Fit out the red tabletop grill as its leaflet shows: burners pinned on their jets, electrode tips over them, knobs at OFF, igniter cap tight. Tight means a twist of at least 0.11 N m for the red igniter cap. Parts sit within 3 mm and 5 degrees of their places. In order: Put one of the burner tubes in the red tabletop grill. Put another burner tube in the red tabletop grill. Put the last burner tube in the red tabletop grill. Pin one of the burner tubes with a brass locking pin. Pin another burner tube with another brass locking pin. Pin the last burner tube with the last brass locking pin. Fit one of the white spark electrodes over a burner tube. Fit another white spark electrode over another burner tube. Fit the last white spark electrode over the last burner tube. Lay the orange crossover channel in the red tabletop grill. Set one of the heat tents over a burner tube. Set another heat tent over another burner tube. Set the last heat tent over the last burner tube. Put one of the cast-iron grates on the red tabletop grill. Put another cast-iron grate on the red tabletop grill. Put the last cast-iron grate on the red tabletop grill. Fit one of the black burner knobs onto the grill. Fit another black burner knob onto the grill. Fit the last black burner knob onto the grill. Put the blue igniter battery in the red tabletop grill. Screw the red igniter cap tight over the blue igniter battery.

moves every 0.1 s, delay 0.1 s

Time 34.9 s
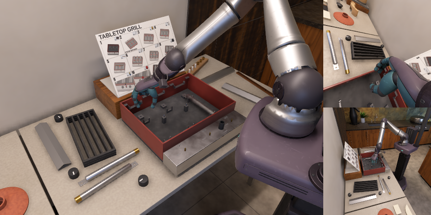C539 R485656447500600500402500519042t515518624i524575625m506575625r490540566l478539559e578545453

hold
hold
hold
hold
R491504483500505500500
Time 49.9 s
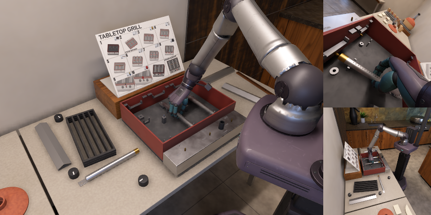C539 R521693473500600500421500439016t515530624i523561624m507561625r490543556l478542550e564564458

R504499493
R504499493
R505498493
R505498493t503530488i499489496m498483491
R504498494
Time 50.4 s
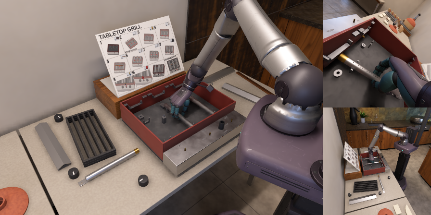C539 R523693471500600500421500439016t515530624i523561624m507561625r490543556l478542550e565563458

R503498495
hold
Rt505530488i499489497m501484492
hold
hold
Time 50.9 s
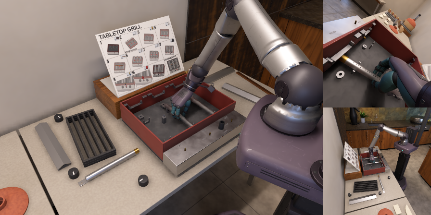C539 R524693470500600500421500439016t515530624i524561625m505561625r490543556l478542550e565562458

R501499498
R502499497
R503499497
R503499497
hold
R501499498
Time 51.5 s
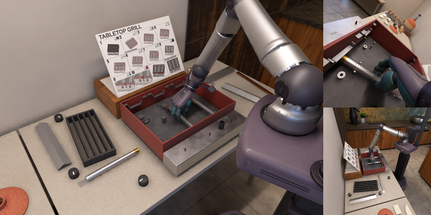C539 R524693469500600500421500439016t515530624i524561625m505561625r490543556l478542550e566562458

hold
hold
R500499499
R499500500
hold
R499499501
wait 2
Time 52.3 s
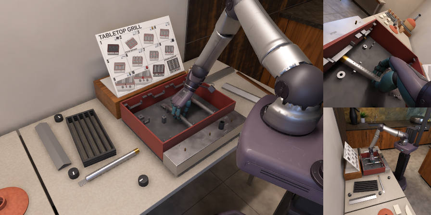C539 R524693470500600500421500439016t515530624i524561625m506561625r490543556l478542550e565562458

R500498499500501500500
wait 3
R500500499t503523492i498491497m500487494
Rt501508498i499497499m500495498
Rt500499500i500501500m500501500
Rt500497500i500503500m499503500
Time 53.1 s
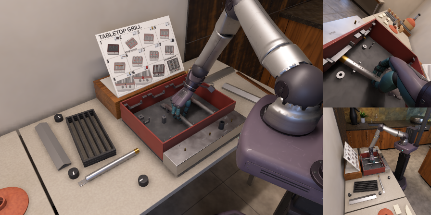C539 R524693470500600500420500440017t515529624i524561625m506561625r490543556l478542550e565562458

Rt500496500i500505500m499505500
Rt500493500i500510500m500510500r500498504l500499503
Ri500508500m501508500
Rt500497500i500505500m501505500r500498507l501498506
R501499499r500499505l500499503
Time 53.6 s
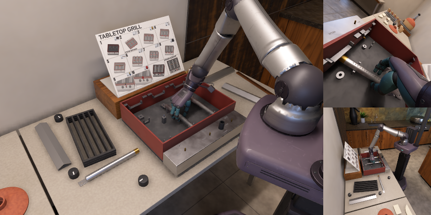C539 R523693470500600500420500440033t515522624i524570625m506570625r490541558l478541553e565562458

Rt500501500r500500504
Rr500500502l500500502
Rr500500502
Rr500500502
Rr500500502l500500502
hold
Rl501499502
hold
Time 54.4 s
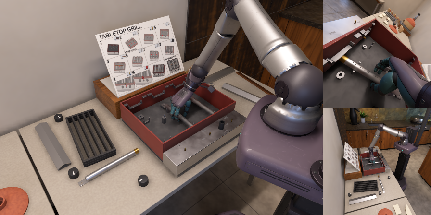C539 R524693470500600500420500440035t515522624i524571625m506571625r490540566l479539560e565562458

R500495499
R501488499
R501482500e502485495
R501478499e503483494
R500472500e503478492
R497462501e501471488
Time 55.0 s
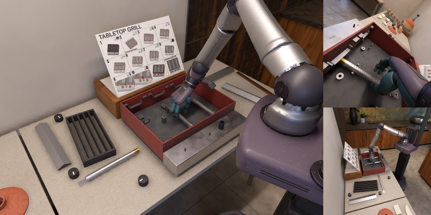C539 R524688470500600500420500440035t515522624i524571625m506571625r490540566l479539560e566558457

R496452503e500464484
R494447503e499461481
R492453502500504499500e500466482
R488469501500510500500e500477486
R484484500500517500500e500486491
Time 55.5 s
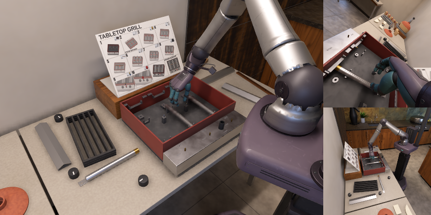C539 R521670471500600500419500441035t515522624i524571625m506571625r490540566l479539560e566545451

R482493500500521500500e500491494
R481495500500522500500
R482496500500523500500
R482495501500523500500
R483495501500523500500
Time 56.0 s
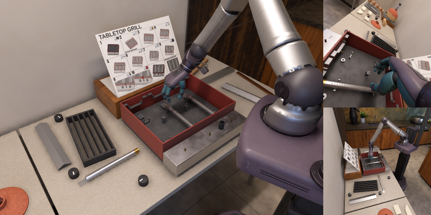C539 R514667472501600500406500467035t515522624i524571625m506571625r490540566l479539560e566540448

R482495501500523500500
R482496501501523500500
R482496501501523501500e505496498
R483496501501522501500e507498500
R483496501500522500500e509499502
